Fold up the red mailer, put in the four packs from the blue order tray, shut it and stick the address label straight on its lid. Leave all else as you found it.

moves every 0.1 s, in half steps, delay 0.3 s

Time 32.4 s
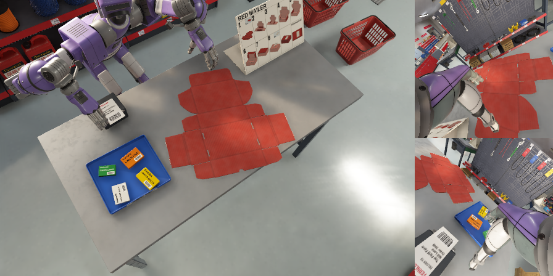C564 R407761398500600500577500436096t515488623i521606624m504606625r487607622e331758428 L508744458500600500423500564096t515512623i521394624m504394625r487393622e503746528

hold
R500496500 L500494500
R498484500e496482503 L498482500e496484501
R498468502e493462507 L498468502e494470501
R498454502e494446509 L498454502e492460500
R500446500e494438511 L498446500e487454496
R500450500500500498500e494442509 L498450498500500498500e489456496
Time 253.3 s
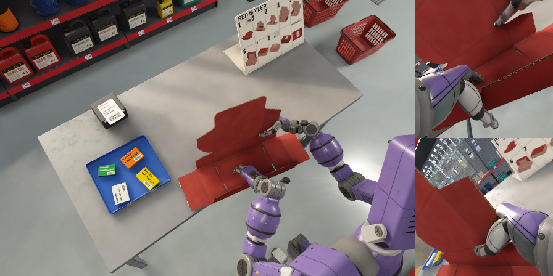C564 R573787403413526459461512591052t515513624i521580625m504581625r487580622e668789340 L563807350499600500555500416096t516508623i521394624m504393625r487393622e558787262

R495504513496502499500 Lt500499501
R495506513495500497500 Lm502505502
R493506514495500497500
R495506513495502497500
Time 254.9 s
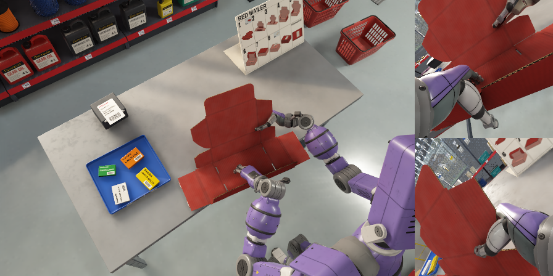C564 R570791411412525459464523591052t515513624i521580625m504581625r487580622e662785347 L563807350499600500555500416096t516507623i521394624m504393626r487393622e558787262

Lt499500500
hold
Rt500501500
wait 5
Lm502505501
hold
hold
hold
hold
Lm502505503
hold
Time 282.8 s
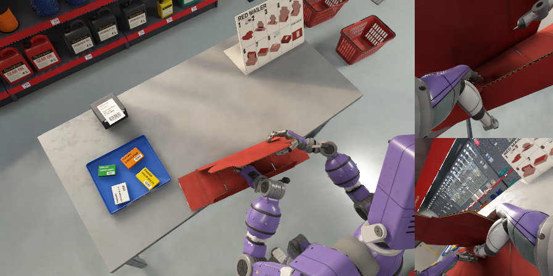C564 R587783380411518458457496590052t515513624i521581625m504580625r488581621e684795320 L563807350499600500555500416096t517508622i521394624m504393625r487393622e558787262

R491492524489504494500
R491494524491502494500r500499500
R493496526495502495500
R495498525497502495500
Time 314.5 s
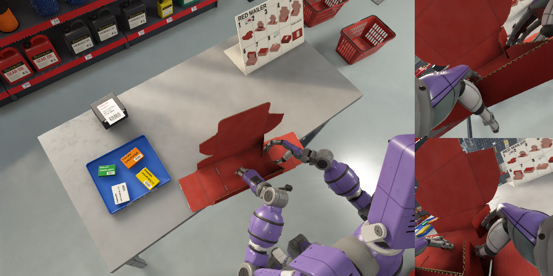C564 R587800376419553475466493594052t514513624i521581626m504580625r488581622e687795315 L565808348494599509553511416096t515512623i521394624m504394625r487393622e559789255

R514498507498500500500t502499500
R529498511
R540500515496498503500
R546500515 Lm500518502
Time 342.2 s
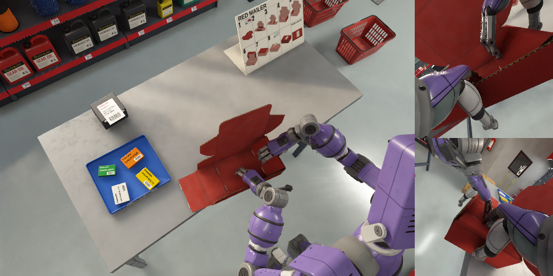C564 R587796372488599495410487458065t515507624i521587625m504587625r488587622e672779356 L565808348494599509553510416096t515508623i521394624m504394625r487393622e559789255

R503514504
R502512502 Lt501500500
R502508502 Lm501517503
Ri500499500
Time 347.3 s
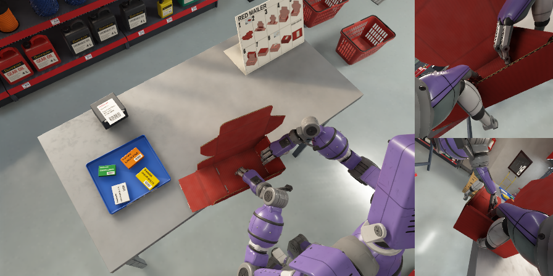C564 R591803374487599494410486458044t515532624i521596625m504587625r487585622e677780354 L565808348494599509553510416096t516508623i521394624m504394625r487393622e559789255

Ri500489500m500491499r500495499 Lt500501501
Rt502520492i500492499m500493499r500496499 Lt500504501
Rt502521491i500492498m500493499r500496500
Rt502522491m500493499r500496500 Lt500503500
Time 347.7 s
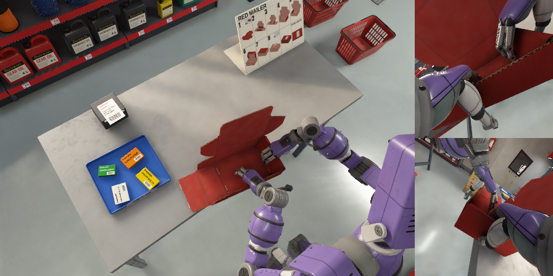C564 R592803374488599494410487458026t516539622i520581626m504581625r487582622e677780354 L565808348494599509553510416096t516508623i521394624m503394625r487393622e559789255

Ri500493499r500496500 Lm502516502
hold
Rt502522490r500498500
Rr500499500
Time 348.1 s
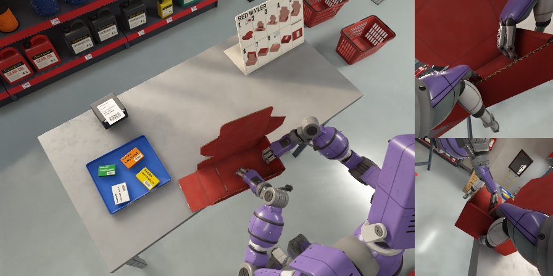C564 R592803374488599494410487458021t516541622i521577625m504577625r487577621e678780354 L565808348494599509554510416096t515513623i521394624m503394625r487393622e559789255

Lt499500500
Lt499500500
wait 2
Lt500499500
Rt501522491 Lm502516502
R494498499
R496498499
hold
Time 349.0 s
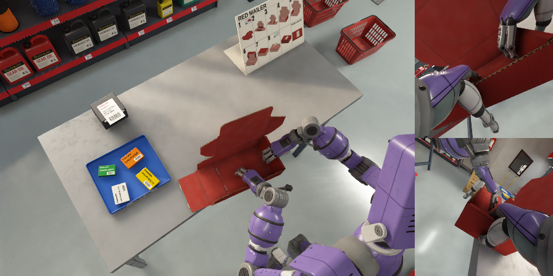C564 R592803374488599494410487458021t516541623i521577625m504577625r487577621e677780354 L564808348494599509554510416096t515512623i521394624m504394625r487393622e559789255

R496500501t501521490 Lm502515503
hold
Ri500493499r500498499
R496498499t501520491r501497499
Rm500493498
Rr500496500
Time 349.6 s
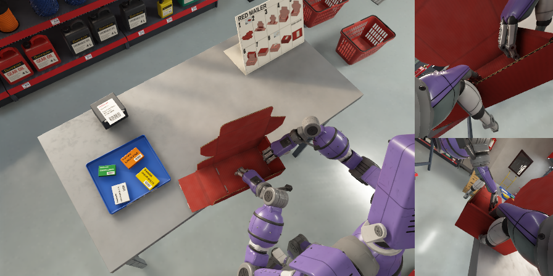C564 R592803374488599494410487458021t515542623i521578625m504578625r487578622e678780354 L564808347494599508554510416096t515512623i521394624m504394625r487393622e559789255

hold
Rr500497500
Rr500498500
hold
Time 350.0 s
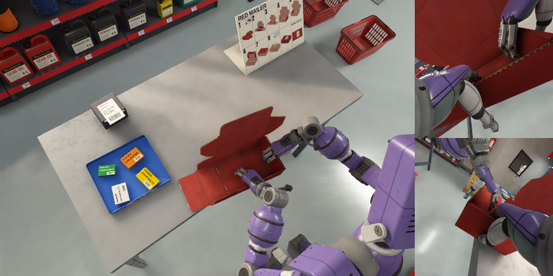C564 R592803374488599494410487458021t515542623i521578625m504578625r487577622e678780354 L564808348494599509554510416096t515512623i521394624m504394625r487393622e559789255

hold
Rt501519491
Lm501515502
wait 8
Rt500519492
hold
hold
Rt501521491i500490498m500491498r501495499 Lm502514502
hold
hold
Ri500492499r500496499 Lm501514503
hold
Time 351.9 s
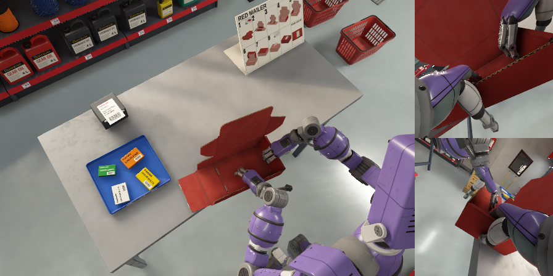C564 R592803374488599494410487458020t515542623i521577625m504577625r488577621e678780354 L564808348494599508554510416096t515512623i521394624m504394625r487393622e559789255

hold
hold
hold
hold
hold
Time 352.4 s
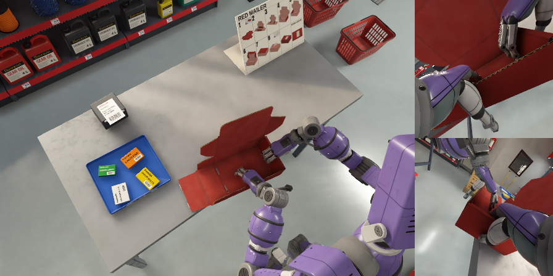C564 R592803374488599494410487458019t515542623i521576625m504576625r488576621e678780354 L564808347494599508554510416096t515512623i521394624m504393625r487393622e559789255

hold
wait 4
Rt500521491
R498498500t501524489i500491499m501492498r500496499
Rt501526488i500489498m501490498
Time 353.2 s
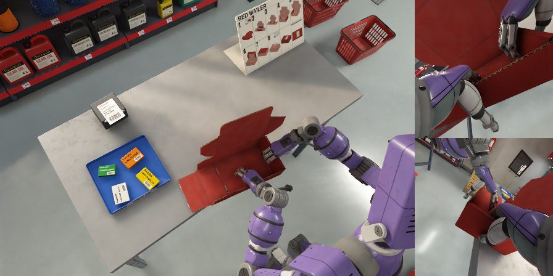C564 R592803374488599494410487458018t515542623i521576625m504576625r488576621e678780354 L564808347494599508554510416096t515512623i521394624m504393625r487393622e560789255

R498498500 Lm502515503
R498498502i500489498
R500498502m500490497
Rr500496499
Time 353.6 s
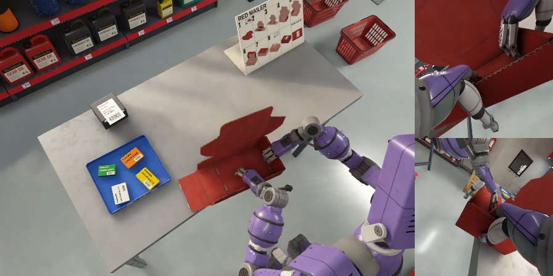C564 R593803374488599494410487458017t515544623i521575625m504575625r487575621e678780354 L564808347494599509554510416096t515512623i521394624m504393625r487393622e560789255

Ri500488498m500489497
hold
hold
hold
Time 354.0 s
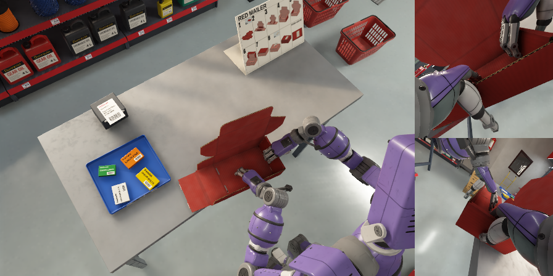C564 R593803375488599494410486458015t515545623i521575625m504575625r487575621e679780354 L564808347494599509554510416096t515512623i521394624m504394625r487393622e559789255

hold
Rt501525488m500489497r501496500 Lm501514502
hold
hold
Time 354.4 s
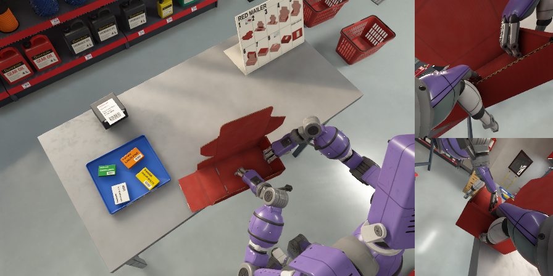C564 R593803375488599494410486458014t515545623i521574625m504574625r487575620e679780354 L564808347494599509554511416096t515512623i521394624m504394625r487393622e560789255

Rt501525488m501489497r500495499
hold
hold
Lm501514503
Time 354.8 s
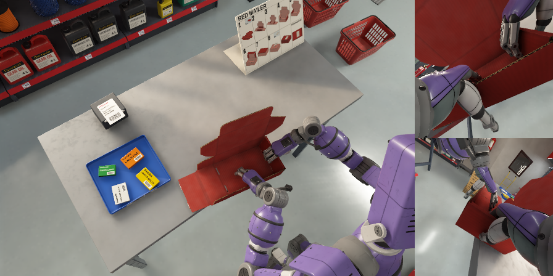C564 R593803375488599494410486458013t515545623i521573625m504573625r488574621e679780354 L564808348494599509554510416096t515512623i521394624m504394625r487393622e560789255

hold
hold
hold
hold
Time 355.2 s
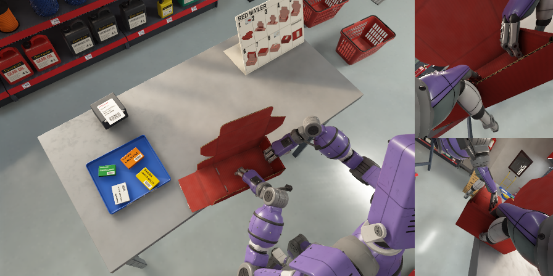C564 R593803375488599494410487458012t515545623i521573625m505573625r488573621e679780354 L564808348494599509554510416096t515512623i521394624m504394625r487393622e559789255

hold
hold
hold
hold
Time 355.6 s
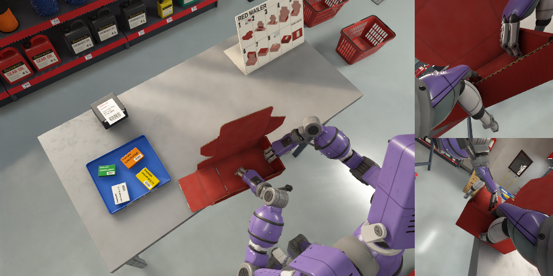C564 R593803375488599494410487458012t515546623i521573625m505572625r488573621e679780354 L564808347494599509554510416096t515512623i521394624m504394625r487393622e560789255

hold
hold
hold
hold
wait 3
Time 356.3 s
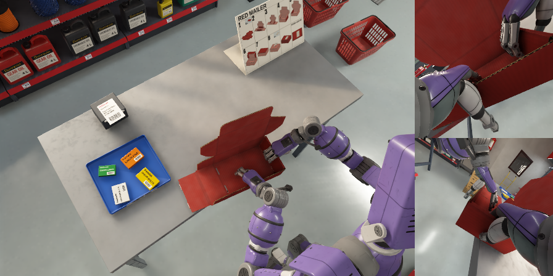C564 R593803375488599494410487458011t515546623i521572625m505572625r488573621e679780354 L564808347494599509554510416096t515512623i521394624m504394625r487393622e560789255

hold
hold
hold
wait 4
Lm502514502
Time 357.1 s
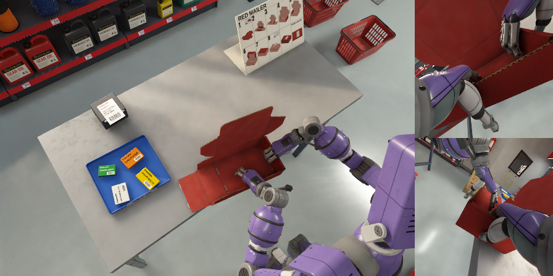C564 R593803375488599494410487458011t515546623i521572625m505572625r488572621e679780354 L564808347494599509554510416096t515512623i521394624m504394625r487393622e560789255

hold
Rr500496499
R498500500t501525487
R500500500
hold
Rt501526488i499490498m500490497
hold
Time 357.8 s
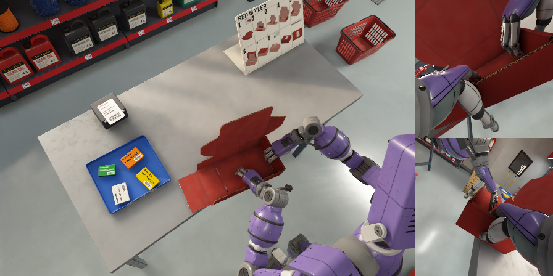C564 R593803375488599494410487458010t515546623i521572625m505572625r487572620e679780354 L564808347494599508554510416096t515512623i521394624m504394625r487393622e560789255

Lt501501500
Rr501496499
R496500501m500491497 Lm501514503
Rt502524487
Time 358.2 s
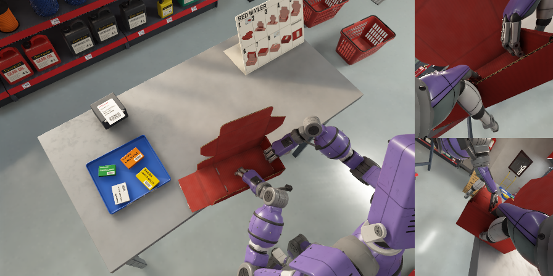C564 R594803375488599494410486458008t515548623i521570625m504570625r487571620e679780354 L564808347494599508554510416096t515512623i521394624m504394625r487393622e559789255

Lt500499500
hold
hold
hold
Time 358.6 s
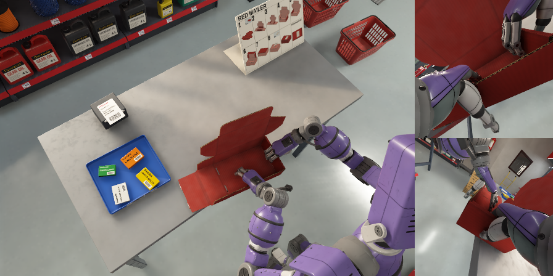C564 R594803375488599494410487458006t515549623i520569625m504569624r488570620e679780354 L565808347494599508554510416096t516512623i521394624m504393625r487393622e560789255

hold
Rr500497500
hold
hold
Ri500493498r500496499
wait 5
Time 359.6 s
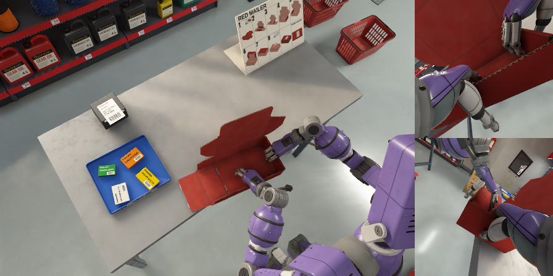C564 R594803375488599494410487458005t515549623i521569624m504569624r488569620e679780354 L565808347494599508554510416096t515512623i521394624m504393625r487393622e560789255

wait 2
Rt502525488i500493498m500491496r500498500
hold
Rm500491497
Rr500497500 Lm502515503
hold
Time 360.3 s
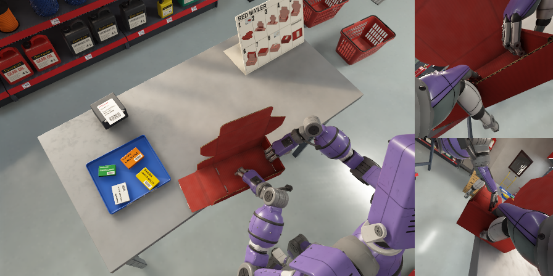C564 R594803375488599494410487458004t515549623i521568624m504568624r488569620e679780354 L564808347494599508554510416096t515512623i521394624m504393625r487393622e560789255

Rr500496499
hold
hold
hold
hold
hold
Lm502515503
hold
Rr500496499
hold
hold
hold
Lm502515502
hold
Rt501525487i500493499
Rr501495499
Rm501491497
hold
hold
Lm502514502
hold
Rt502525487
Ri500494498
Rr500495498
hold
hold
hold
Lm502514503
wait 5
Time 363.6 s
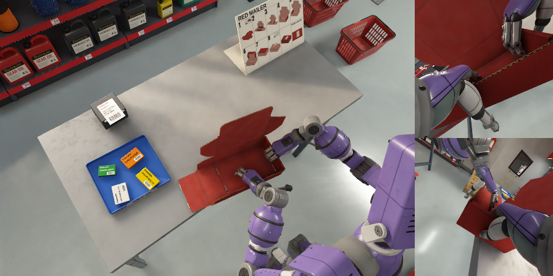C564 R594803375488599494410487458004t515549624i521568624m505568624r488569621e679780354 L564808347494599508554510416096t515512623i521394624m504393625r487393622e559789255

hold
hold
hold
hold
hold
hold
hold
hold
R498500500 Lm502515503
hold
R500500502i500494499
hold
R500500502
hold
hold
Rt502524488
hold
hold
hold
hold
hold
hold
hold
Lm501514502
hold
hold
hold
hold
hold
Rr501493497
hold
hold
Rr500494498
hold
hold
hold
hold
hold
Lm501514503
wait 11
Lm502514503
hold
hold
hold
hold
hold
Lm501514502
hold
hold
hold
hold
hold
hold
L505510495
L503496495
L501474496
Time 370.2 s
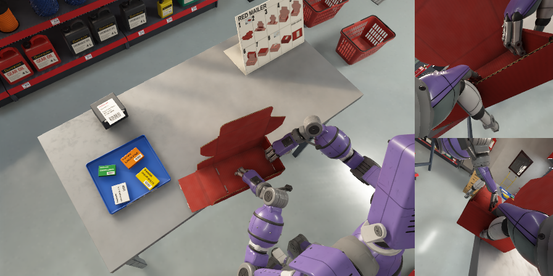C564 R594803375488599494410486458004t515550623i521569625m505569625r488570620e679780354 L564808347494599509554510416096t515512623i521394624m504394625r487393622e559789255

L499454496m501509501
L500440498m500494499
Rt501522489i499491498m500490496r501494498 L499440496m499489498
Ri499487497m500488496 L499442496m499489498
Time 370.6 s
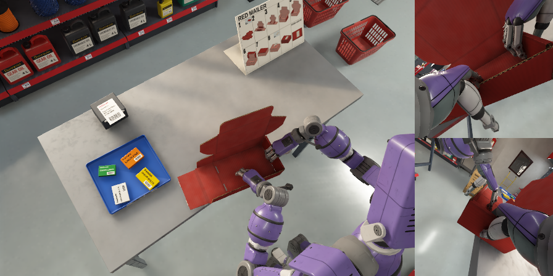C564 R594803375488599494410486458004t515551623i521570625m505569625r488569620e679780354 L565805347496600505554506416096t515512623i521394624m505406627r487393622e559789257

Rt500523488i500487497 L500446498
L500454500
L500466502
L500482502
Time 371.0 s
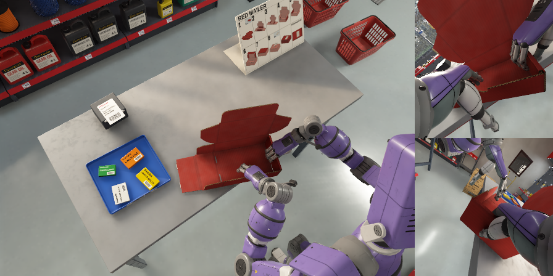C564 R594803375488599494410487458003t517551623i520571625m504567624r489565619e679780354 L565792346497600505554506416096t515512623i521394624m505395625r487393622e557787263

hold
Rt499524488
hold
hold
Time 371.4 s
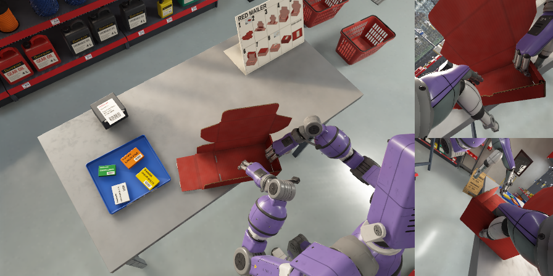C564 R594803375488599494410487458003t517551623i521571625m504567624r489565619e679780354 L565786346497600504554505416096t515512623i521394624m504394625r487393622e556785268

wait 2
L500500498t500498501i500504501m500501500
R500500502t498525488 L495496493503498495500t500488501i500509501m500507500r500506500
R501498504498498502500 L487490488506496491500t500483501i500514501m499512500r500512500
R502498508498494500500 L478486482509494486500i500512500m499512500r500511500e490502471
R502498510500494500500 L473484479513492481500t500488500i500511500m500512500r500511500
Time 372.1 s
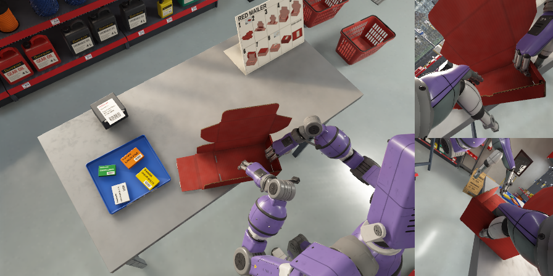C564 R594803375488599494410487458003t517551623i521571625m504567625r489565619e679780354 L565786346497600504554505416096t515512623i521395625m504394625r487393622e556785268

R500500510500494502500 L469484476514492479500t500494500i500511500m500512500r500511500
R500500510500494502500t498525487r500498499 L469486476514492477500t500494500i500505500m500511500r500511500
R500500508500494500500 L469488478514492479500t500496500i500504500m500505500r500504500
R502500508500494500500 L467490480514492479500m500499500r500505500
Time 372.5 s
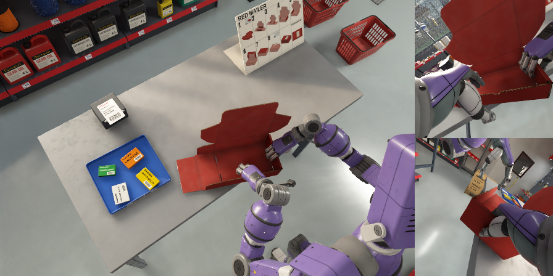C564 R594803377488599493412486455003t517551624i521571625m504567625r489565619e678779355 L561783343506599511558505418069t515494624i521412625m504409625r488407622e555786263

R502500508500494502500 L465494480514492479500t500491500i500506500m500501500
R502500510500494502500 L465496478514492479500t500499500i500501500m500501500
R500500510500494500500 L465498478514492479500t500494500i500504500m500504500
R500500510500494500500t497524487 L464500481514492479500t500503500i500498500m500501500
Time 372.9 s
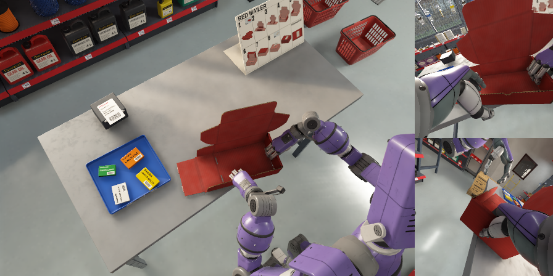C564 R594803378489599493414486451003t516551624i521571625m504567625r488565619e677778357 L555780339521595522563504422055t515488624i521419625m504418625r488416622e556787254

R500500510500494502500 L464502481514492479500
R500500510500494502500 L464504481514494479500
R500498510500494500500 L461504479516496478500
R500498510500494500500 L459506478518498480500
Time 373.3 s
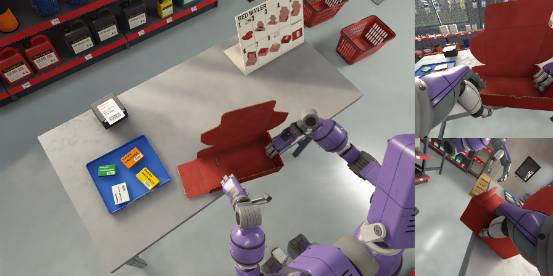C564 R595803381489599492416487448003t516551624i521571625m504567625r488565619e676776359 L548779334534588534568502426047t515483624i521422626m504420625r488419622e558788246

R502500510500494500500 L456510476518500480500
R502500508500494502500 L455514476518500480500
R500500510500494502500 L453516479518500480500
R500500510500494500500 L451520481518498480500
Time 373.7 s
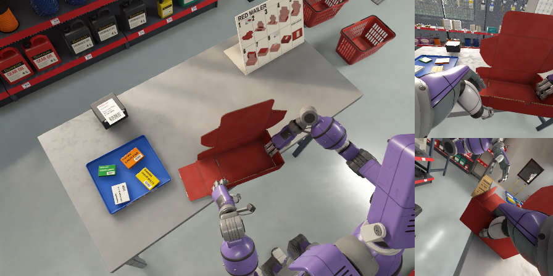C564 R595803383489599492418487444003t516551623i521571625m504567625r488566619e674775360 L540779330546577545570500428052t515486624i521420625m504419625r488419622e562789239

R502500510500494500500 L449522482519498482500
R502500510500494502500t496524487m501488495r500498500 L452524485519500482500
R502500510498494502500 L455526491518500480500
R500500508498494500500 L461528498518500480500
